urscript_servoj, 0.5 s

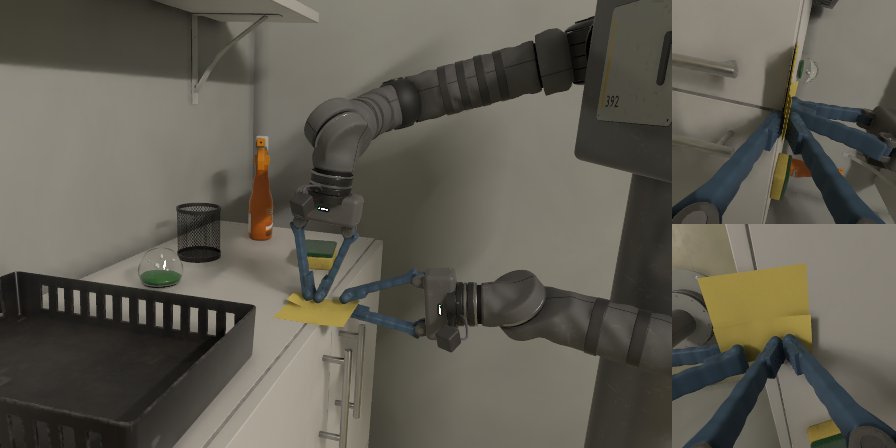R joints 71 24 -90 96 -145 101 -32, 520 -61 814, 10 -2 -100, 96 -27 10, 0. L joints -16 0 -36 106 -64 -24 -23, 467 -45 806, 95 -29 -14, 13 -4 99, 2. Camera 526 734 1113, -4 -97 -23, -100 3 5
servoj([1.2468, 0.4177, -1.5725, 1.6679, -2.5235, 1.7625, -0.5668]) # right
rq_move(255) # right
servoj([-0.2858, 0.0001, -0.6367, 1.8426, -1.1177, -0.4136, -0.3942]) # left
rq_move(252) # left

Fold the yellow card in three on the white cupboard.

servoj([1.2474, 0.4396, -1.5586, 1.6033, -2.5118, 1.7431, -0.6185]) # right
servoj([-0.2911, -0.0027, -0.6307, 1.8348, -1.1429, -0.4018, -0.3773]) # left
rq_move(253) # left
